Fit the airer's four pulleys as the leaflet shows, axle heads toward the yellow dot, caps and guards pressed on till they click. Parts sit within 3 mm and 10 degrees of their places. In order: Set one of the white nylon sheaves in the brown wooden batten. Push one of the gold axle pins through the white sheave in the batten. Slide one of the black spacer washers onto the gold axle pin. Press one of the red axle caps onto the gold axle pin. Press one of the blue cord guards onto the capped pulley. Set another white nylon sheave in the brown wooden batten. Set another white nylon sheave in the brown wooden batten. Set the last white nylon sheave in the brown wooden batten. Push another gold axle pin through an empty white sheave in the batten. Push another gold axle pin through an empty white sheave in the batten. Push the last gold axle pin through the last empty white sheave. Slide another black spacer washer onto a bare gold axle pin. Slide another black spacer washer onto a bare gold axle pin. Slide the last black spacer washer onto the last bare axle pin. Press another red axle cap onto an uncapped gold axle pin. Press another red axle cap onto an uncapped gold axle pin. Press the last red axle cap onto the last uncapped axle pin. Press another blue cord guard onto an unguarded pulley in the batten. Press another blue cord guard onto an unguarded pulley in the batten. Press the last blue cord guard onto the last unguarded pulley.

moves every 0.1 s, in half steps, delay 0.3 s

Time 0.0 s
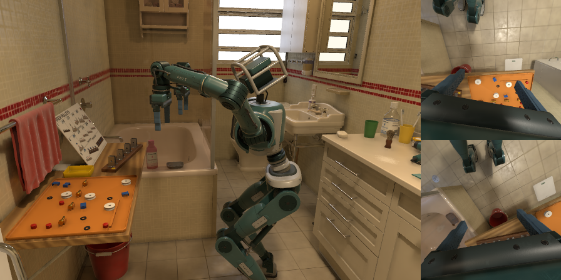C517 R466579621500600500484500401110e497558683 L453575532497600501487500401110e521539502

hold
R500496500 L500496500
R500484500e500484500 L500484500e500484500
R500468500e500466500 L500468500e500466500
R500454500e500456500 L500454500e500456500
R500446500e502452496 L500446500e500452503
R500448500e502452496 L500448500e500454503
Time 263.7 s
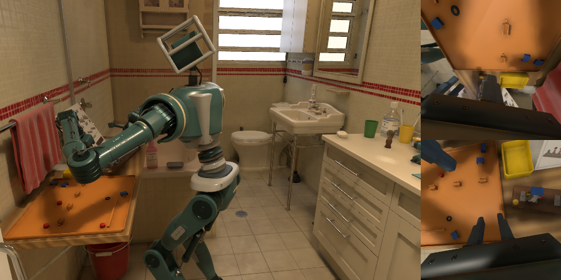C517 R398623557454588486473501596029e426575638 L372614539506590543401501511000e408586455

R508506452491466516500
R507506451488466516500
R505508452486466515500
R504510453488468514500
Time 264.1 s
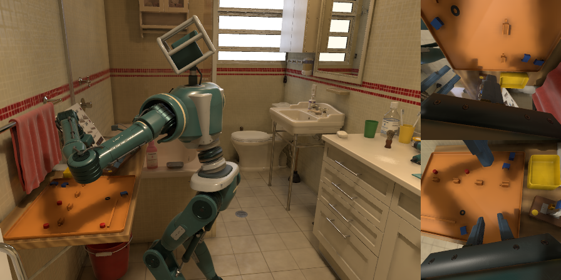C517 R399624546449581470451501587029e426577636 L372614539506590543401501511000e408586455

R504514453488468514500
R507516454487468512500
R504508472491480508500e507524502
Re504512504
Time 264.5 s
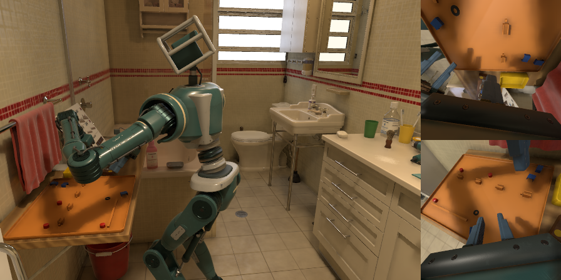C517 R400626536450571451431501572029e427580636 L372614539506590543401501511000e408586455

hold
hold
R503514476493486504500
R504526453487474506500
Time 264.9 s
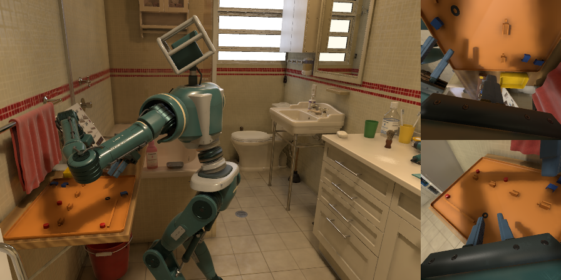C517 R401628530454565439421501561029e428584636 L372614539506590543401501511000e408586455

R497540446487476506500
R487548450491484505500
R484544461496492504500
R487532474499496501500
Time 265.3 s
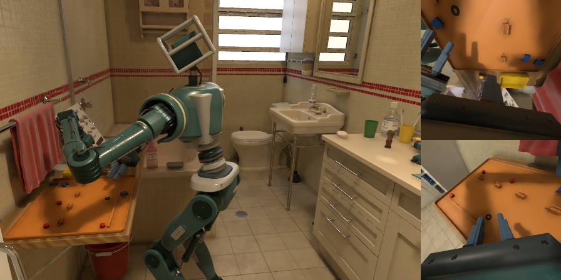C517 R401631525459561432415501553029e428587635 L372614539506590543401501511000e408586455

R492516488e498502483
R497506497e497496494
hold
R500500500
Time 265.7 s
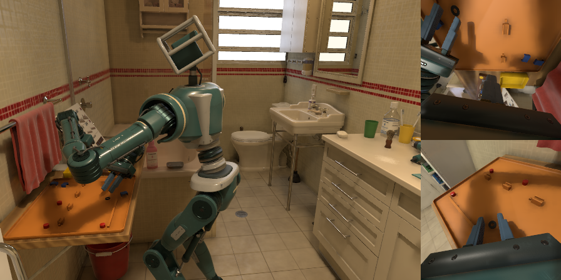C517 R398639516463557427411501546029e429593628 L372614539506590543401501511000e408586455

hold
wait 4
R500510497
R500518497
R502520496
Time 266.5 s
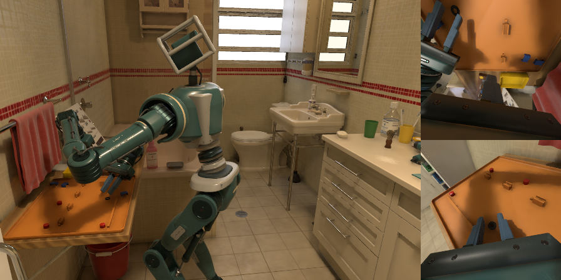C517 R398640516463557427411501546029e429592627 L372614539506590543401501511000e408586455

R502516496
R502512496
hold
hold
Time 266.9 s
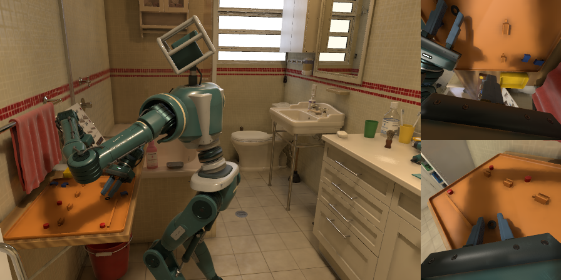C517 R398643515463557427411501546029e430594626 L372614539506590543401501511000e408586455

hold
R500504503
R500510503500502500488
R500508503
hold
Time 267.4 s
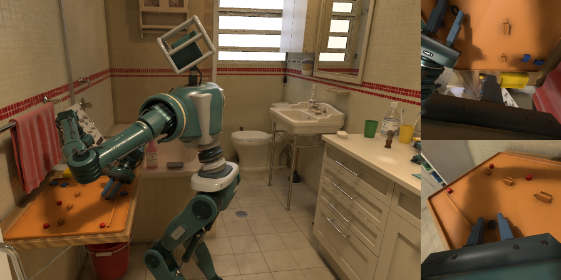C517 R398644515463557427411501546029e430595626 L372614539506590543401501511000e408586455

R501504501501500499500
hold
R500504500501500499496
hold
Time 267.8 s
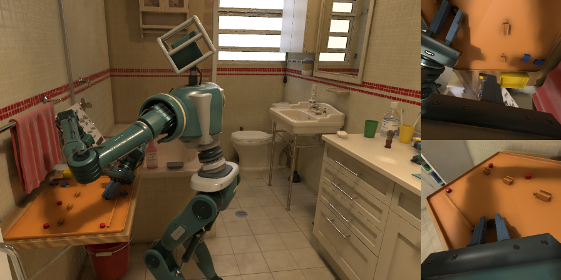C517 R398645515462557427412501547020e431597626 L372614539506590543401501511000e408586455

hold
R503488503
R505470509e491476511
R508450527503506500500e490466528
R513444547506512497500
R510458559510520493500
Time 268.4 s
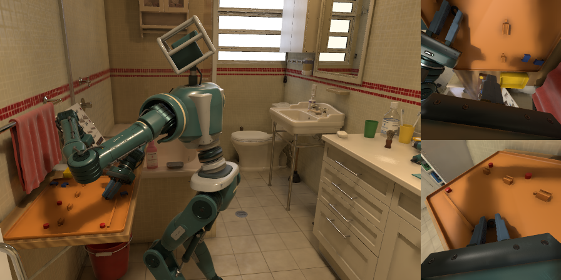C517 R398645515463558427412501547020e430596626 L372614539506590543401501511000e408586455

R502480562513528491500
R499494562515532489500
R497496562515534487500e499488514
R494496562515534487500e497484511
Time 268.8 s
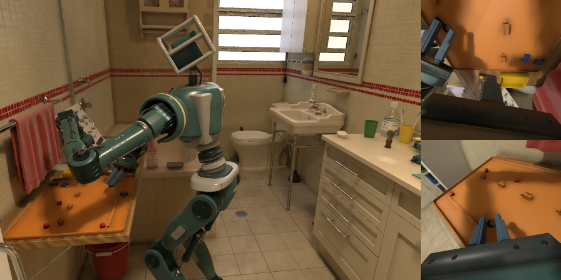C517 R400634524458561433416501554020e429590633 L372614539506590543401501511000e408586455

R492496563514534485500e498484513
R494496562514534485500
R495494563512534484500
R495492563511534485500
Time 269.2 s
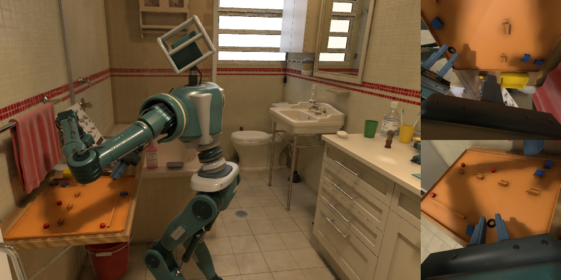C517 R400633538450571451431501573020e429588638 L372614539506590543401501511000e408586455

R492492563509534484500
R492494563509534484500
R492494563508534482500
R494496562505532482500
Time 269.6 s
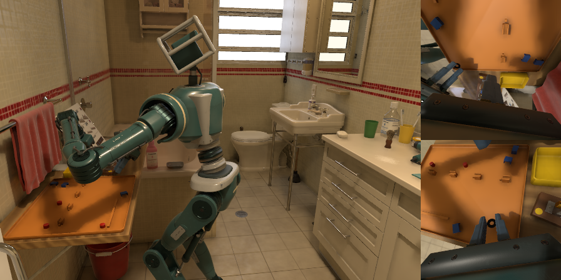C517 R399631551449581471452501588020e430585641 L372614539506590543401501511000e408586455

R494496559505532482500
R495496558505534482500
R495496558502534482500
R494494559501534483500
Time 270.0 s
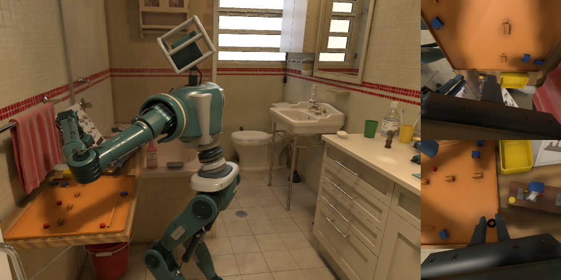C517 R398630565455588487475501597020e431584645 L372614539506590543401501511000e408586455

R494492562501534480500
R494490565500532482500
R494490565497532481500
R495494563497534481500
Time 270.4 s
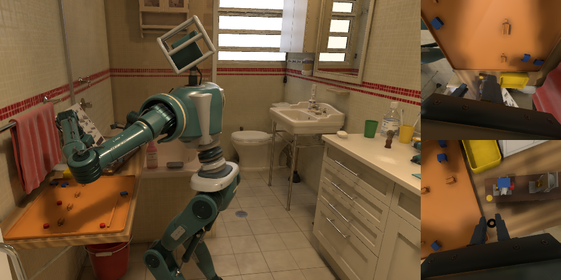C517 R397629577465594499500501600020e432583649 L372614539506590543401501511000e408586455

R495498561497534481500
R494498559495532483500e517490531
R495496561494532481500e518494529 L500500503
R497494559492532483500e521498529 L502502517501500499500
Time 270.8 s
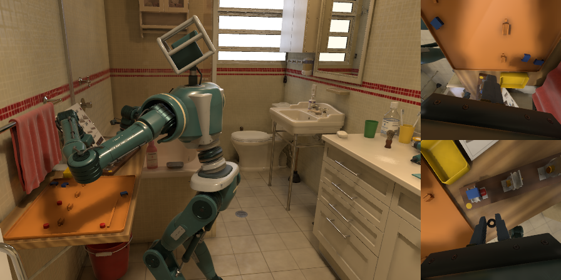C517 R396627590479598504525501597020e436583656 L372614539506590543401501511000e408586455

R498494561491534484500 L505504536
R499494562491534484500 L508506566503500500500
R499494562489534485500 L510508595506500500500
R499494562489534485500 L514508611
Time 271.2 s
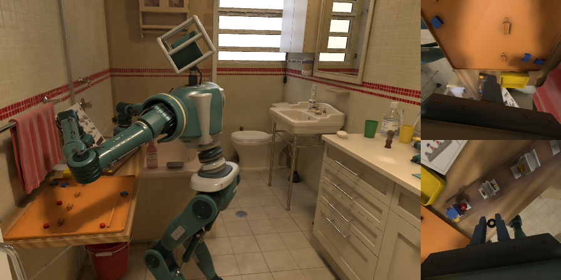C517 R396626603494600503547500588020e440582662 L372614541506590544401501511000e407587456

R498494561488532487500 L518508616504500499500
R495492561486532488500 L518508616507500499500
R494492562486532488500 L515508613507500499500
R495494563485534489500 L511506611506500500500
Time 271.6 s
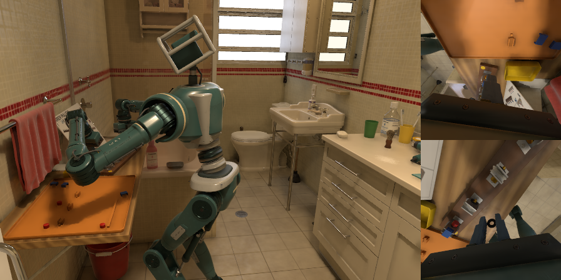C517 R395624616505600495568500573020e446582669 L374616559506589546401501511000e399595470

R495496563485534489500 L508506614506500500500
R497498562484532491500 L510506612506500500500
R495496561485532492500 L514504608507500499500
R494496562483534493500 L518502607507498499500
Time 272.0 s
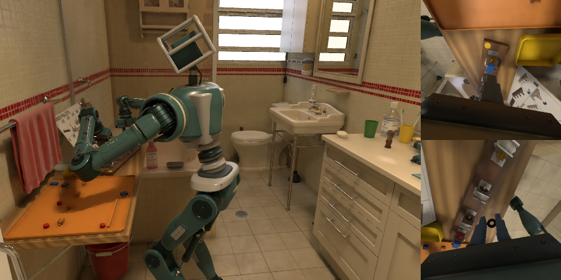C517 R394623629511598483584500554020e452582674 L378617583507587549401502511000e392601491

R493496560482534495500 L521504607507498499500
R494496562482534495500 L520504612506500500500
R494496562483532496500 L515504613506500500500
R494496562482532498500 L512502613508500500500
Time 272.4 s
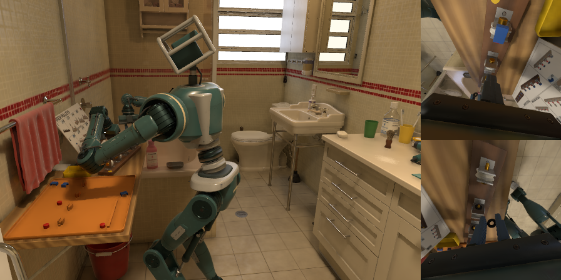C517 R393622642511594468595500532020e457582679 L380618607508585553401502511000e390603511

R492496563480534499500 L512502613
R493502560482534500500 L511506611506498500500
R496506555484530501500 L510512601506498500500
R498506534490518501500 L507510561
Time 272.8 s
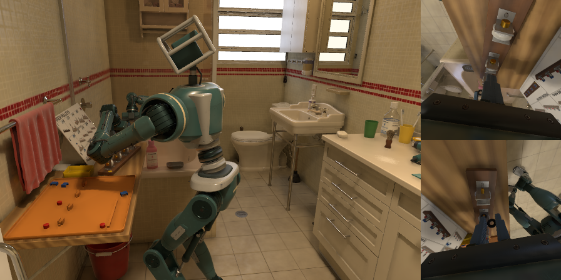C517 R392621655504589454600500508020e463583682 L384619631508582556401502511000e392601531

L500502521503500500500
hold
hold
hold
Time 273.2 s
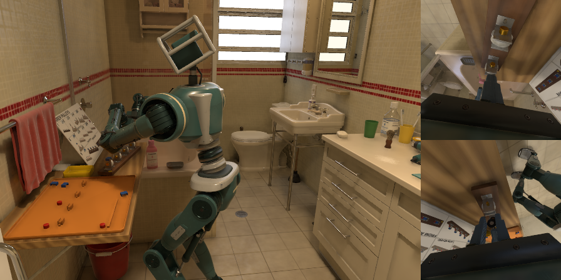C517 R391621666493582444599500488020e467583684 L387621651508581558401502511000e398597548

hold
R500516503 L500514506
R501528507500502500500 L502526511
R501524507 L504522510
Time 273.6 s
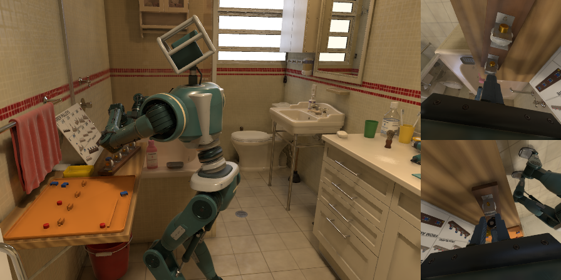C517 R391621666493583444599500487020e467583684 L387621651508580559401501511000e398597548

hold
L500500500
hold
hold
